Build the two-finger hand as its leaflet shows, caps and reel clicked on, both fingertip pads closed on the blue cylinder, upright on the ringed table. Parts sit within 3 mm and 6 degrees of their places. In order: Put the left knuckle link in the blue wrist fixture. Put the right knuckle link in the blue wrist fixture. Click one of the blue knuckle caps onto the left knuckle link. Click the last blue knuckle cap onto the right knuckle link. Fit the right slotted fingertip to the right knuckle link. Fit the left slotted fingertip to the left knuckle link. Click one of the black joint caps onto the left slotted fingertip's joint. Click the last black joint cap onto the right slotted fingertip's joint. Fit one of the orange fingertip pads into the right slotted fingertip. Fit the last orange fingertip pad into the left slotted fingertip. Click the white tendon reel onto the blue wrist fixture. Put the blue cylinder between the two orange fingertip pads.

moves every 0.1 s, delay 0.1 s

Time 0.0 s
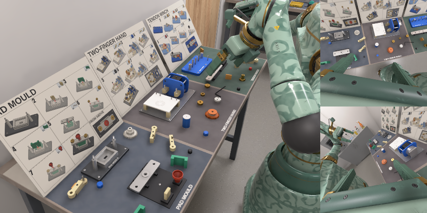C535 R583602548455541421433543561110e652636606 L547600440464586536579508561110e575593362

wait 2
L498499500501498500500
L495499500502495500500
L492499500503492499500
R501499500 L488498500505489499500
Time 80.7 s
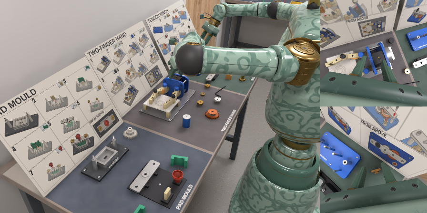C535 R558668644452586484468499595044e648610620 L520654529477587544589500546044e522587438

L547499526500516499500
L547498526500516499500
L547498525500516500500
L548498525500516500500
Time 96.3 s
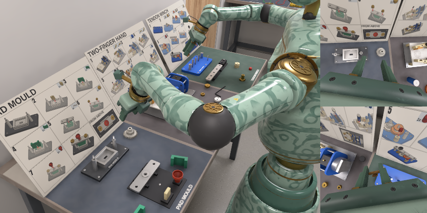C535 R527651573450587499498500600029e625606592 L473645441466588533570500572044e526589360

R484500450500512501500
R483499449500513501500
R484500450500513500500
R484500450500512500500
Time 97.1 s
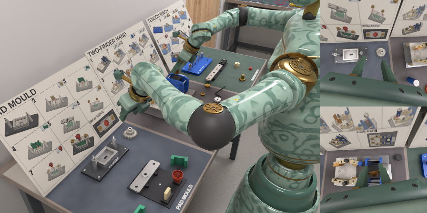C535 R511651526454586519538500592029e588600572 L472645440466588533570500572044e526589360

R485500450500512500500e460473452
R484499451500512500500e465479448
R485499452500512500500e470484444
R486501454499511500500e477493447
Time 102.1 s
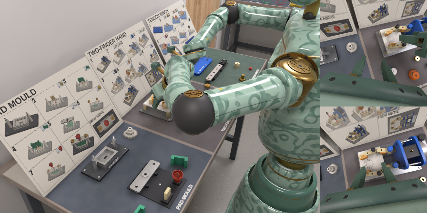C535 R511653508455587521543501590045e574590552 L507651470477588542587500549044e516588375

R534496536500483499500 L543507534500511500500
R535494537500483499500 L543506534501510500500
R536495537500482498500 L543507534501510500500
R536495537500482498500 L543507535501511500500e489502548
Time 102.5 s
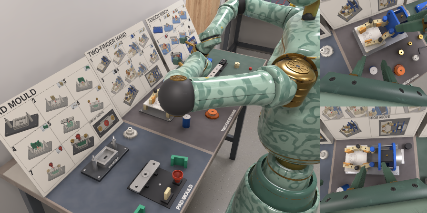C535 R524651522452587511522500598045e591588575 L523654483482587545593500537044e509589393

R535496537499482499500 L543507535501511500500
R536495537499483499500 L543506534501510500500
R536496537500483498500 L543507534500510500500
R535495537500483499500 L542507534500510500500e503506553
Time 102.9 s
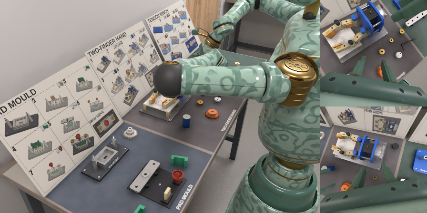C535 R540648538452588498495500600045e616587590 L541657499489587548598500521044e507592416

R536495536500483499500 L542506533501510499500e507506550
R537495537500482499500 L542506533501510499500
R535495536500482499500 L539507530501510500500
R532496533500484499500 L527513522501507500500
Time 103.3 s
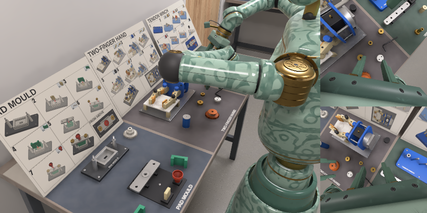C535 R555646554455588485469500595045e644589595 L559661513497587549600500507044e511595438

R529496530500486499500 L516519513501504500500
R524496525500488499500 L507520505
R519497519500491499500 L501517501
R514498514500494499500 L499512499
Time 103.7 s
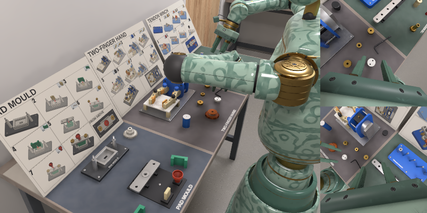C535 R566645566459588478452500588045e659591594 L564669517499587549600500503044e513602443

R509499509500496499500 L499506499
R504499504
R501500501
hold
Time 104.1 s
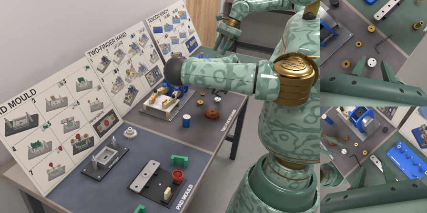C535 R568645568460588476449500586045e662591593 L563671517499587550600500503044e513603443

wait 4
L500500499
hold
R500500499
hold
hold
L500508499
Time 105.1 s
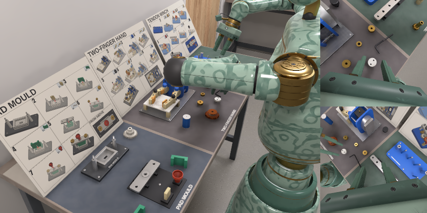C535 R568645568460589476449500586045e661591593 L563671517499587550600500503044e513603443

L500516499
L500516499500501500500e502509501
L501514499e502506501
L500510500
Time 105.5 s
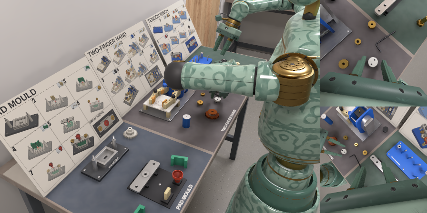C535 R568645568460589476449500586045e661591593 L563678516499587549600499502044e514607443

L500506500
hold
hold
L500499499500500500460
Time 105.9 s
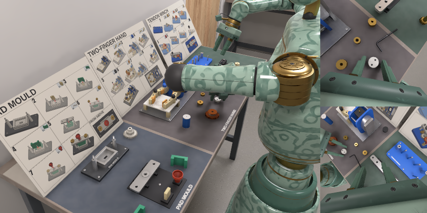C535 R568645568460589476449500586045e661591593 L563679516499587549600499502044e514608443

L500499499500500500460
L501500500500500500471
L501500500
hold
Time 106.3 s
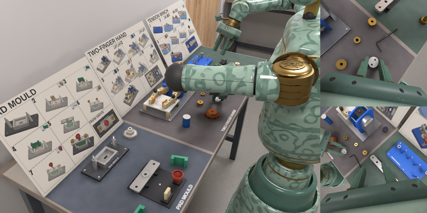C535 R568645568460589476449500586045e661591593 L563679516499587549600499502028e514608443

hold
L498485500
L495471501500499500500
L491470503500494500500
L487477505500489500500
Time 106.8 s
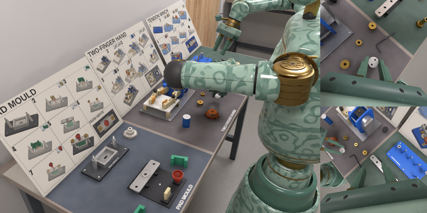C535 R568645568460589476449500586045e661591593 L561670517498587550600499506028e513602442

L483484506500484500500
L482489506500482501500
L481489507500481501500
L479489507500481500500
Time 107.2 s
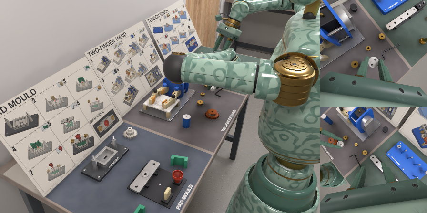C535 R568645568460589476449500586045e661591593 L553664520485587547595500532028e514599444

L478489507500481500500e502489506
L478488507500481501500
L478488507500481501500
L479488506500481500500
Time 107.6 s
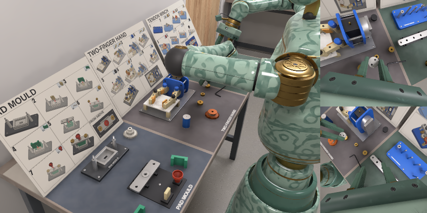C535 R568645568460589476449500586045e661591593 L544660523473587541584500555028e515594447

L479488506500481500500
L478488506500481500500
L478489506500482501500e506484510
L479488506500481501500e508481512
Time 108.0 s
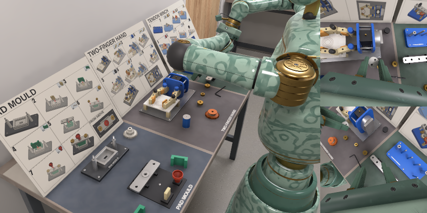C535 R568645568460589476449500586045e661591593 L534655525463587532564500577028e517590450

L479488506500481501500e508487511
L479488506500481500500
L480488505500481500500
L480488505500482500500
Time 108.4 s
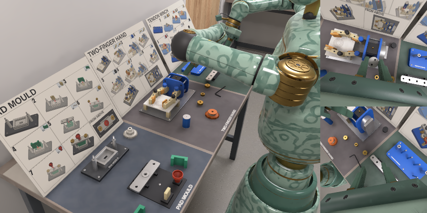C535 R568645568460589476449500586045e661591593 L524649528454587518536500593028e520586455

L481489505500482501500
L484492504500483501500
L487500504501487500500
L490509503501492500500
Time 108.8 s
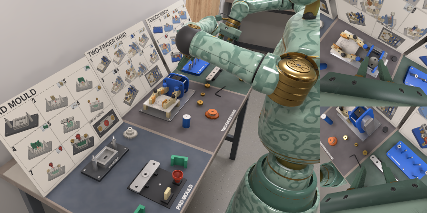C535 R568645568460589476449500586045e661591593 L517646530451587507514500599028e524585460

L495515501
L499515500
L500511500500500500500
L500506500
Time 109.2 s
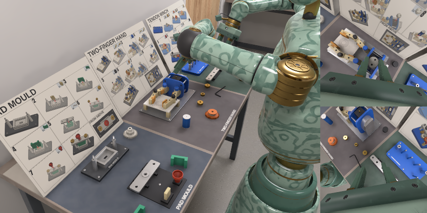C535 R568645568460589476449500586045e661591593 L515653531451587504509500600028e524589461

hold
hold
hold
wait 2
L501501500
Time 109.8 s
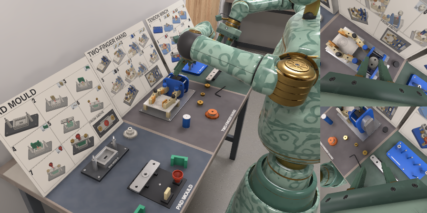C535 R568645568460589476449500586045e661591593 L515654531451587504509500600028e524589461

L502504500
L502506500500500501500
L501506500
L500505500
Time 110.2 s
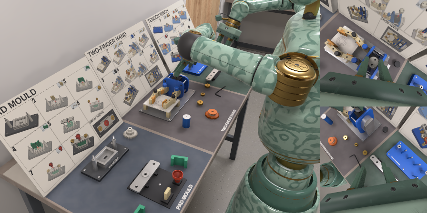C535 R568645568460589476449500586045e661591593 L516656531450587504509500600028e525591462

L500506499
L500506499
L501507499
L501507499
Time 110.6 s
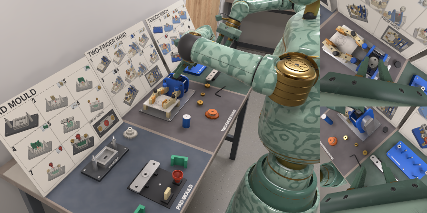C535 R568645568460589476449500586045e661591593 L515657531450586505509500600028e525592462

hold
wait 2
L501505499
L501503499499500498515
L501502499500500498511
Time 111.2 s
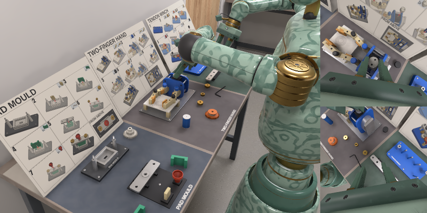C535 R568645568460589476449500586045e661591593 L515657531450586504509500600033e525592462

hold
L500499499500500500500
R500499497 L500497499
R494501487 L498487496
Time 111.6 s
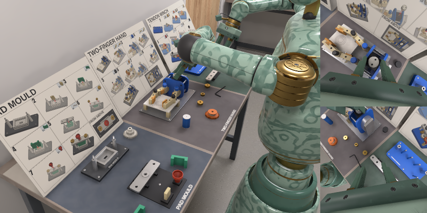C535 R568645568460589476449500586045e661591593 L515658531451587504509500600039e525592462

R488502473 L495477490500501500521
R483503461500499501500e469492504 L488481476500505500500
R480504454 L481491462500509499500
R478503451500500501500 L477496454500511499500
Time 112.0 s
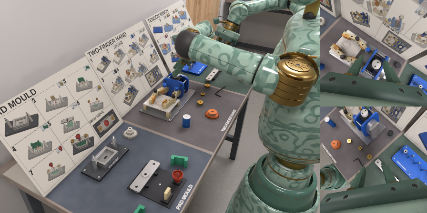C535 R561646552460588476449500586045e649588595 L511650521451587508516500599060e517586450

R478503451 L476498452499510499500
R478504451 L476498451499510499500
R478504451500500501500e445497491 L477497452499510499500
R478504451499500502500e446498486 L477497452500510499500
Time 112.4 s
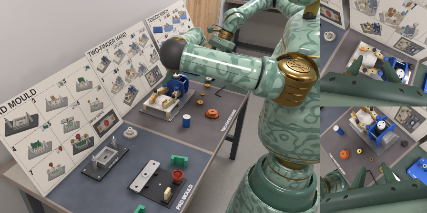C535 R553648534460588476449500586045e625587593 L502650503454587515530500595060e508584424

R478504451 L477497452500510499500
R478503451 L477497453499510499500
R478503451500500501500 L477498452499510499500
R478504452 L477498452499510499500
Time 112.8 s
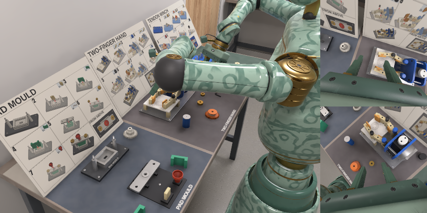C535 R543650512459588475449500586045e602588583 L492648482458588522545500589060e508585397

R478504451 L477497452499510499500
R478503452499499502500e460504464 L477497453500509499500
R478504453 L478497454500509500500
R479504454 L479497456499509500500
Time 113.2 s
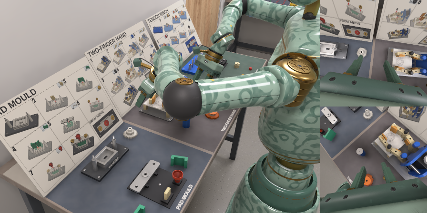C535 R532652488458587474448500585045e583590567 L480647458463588528559499580060e517588373

R480505457 L481497460499508500500
R484511467 L484497467500507500500
R490518479 L488498474500506499500
R495519491 L492499483499504499500
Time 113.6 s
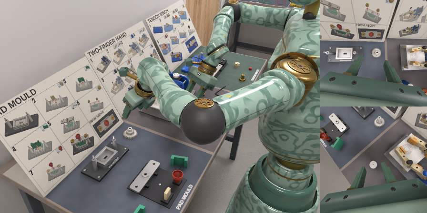C535 R526656473458587474448500585045e574595553 L474646444466589532567499574060e524590362

R499517499 L495499489499502500500
R500512501500500501500 L498499494
R500506501
hold
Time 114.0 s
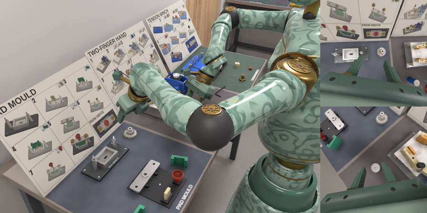C535 R525663472457587474448499585045e574599552 L472646440468589532569499572060e525590361

hold
R501500500
hold
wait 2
R500507501
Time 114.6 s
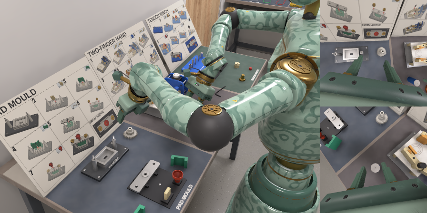C535 R525663472457587474448499585045e574599552 L472646440468589532569499572060e525590361

R500515501
R500516501499501500500
R500512500
R500508500
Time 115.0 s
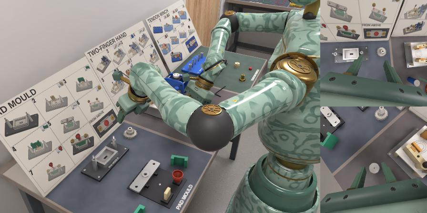C535 R524669473457586474449500586045e574604552 L472646440468589532569499572060e525590361

R500505500
hold
hold
R500500500500500500460
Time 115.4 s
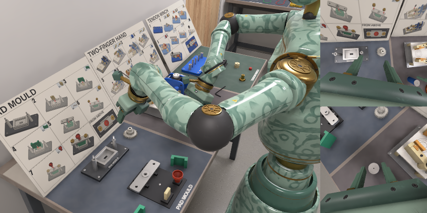C535 R524671473457586474449500586045e574605552 L472646440468589532569499572060e525590361

R500500500500500500460
R501499500500500500470
hold
hold
hold
